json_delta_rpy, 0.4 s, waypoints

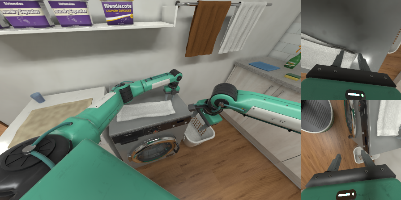R 515 -31 993, 12 14 -98, 70 69 18, 65. L 738 193 882, -7 7 -100, 68 -72 -10, 46. Head 28 42. Camera 130 39 1425, 65 35 -67, 47 -88 0

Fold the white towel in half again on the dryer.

{"right": {"position": {"x": -0.1, "y": 0.0, "z": 0.0}}, "left": {"position": {"x": -11.5, "y": -14.2, "z": 26.4}, "rotation": {"roll": 0.5, "pitch": 0.3, "yaw": -1.0}}}
